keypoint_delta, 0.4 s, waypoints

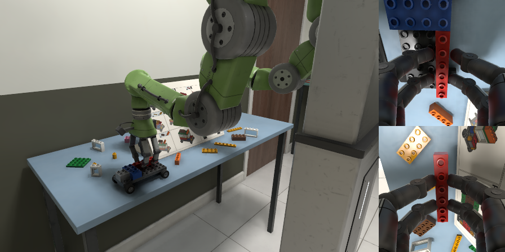R 85 313 992, 0 100 0, -70 0 72, 9, tips 18 -13 145, 18 13 146, -18 13 145, -18 -13 145. L -148 362 734, 1 100 -3, -67 3 74, 19, tips 19 17 146, 18 -18 146, -18 -17 145, -18 17 145. Base. Camera 413, 0 31 95, 100 0 0

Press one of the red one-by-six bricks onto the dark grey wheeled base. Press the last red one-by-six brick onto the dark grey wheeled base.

R500500500494501507506501494t500520490i500472485m500473486r500526487 L499500501497501504505500495t500502501i500497501m500497501r500502501 B500500500
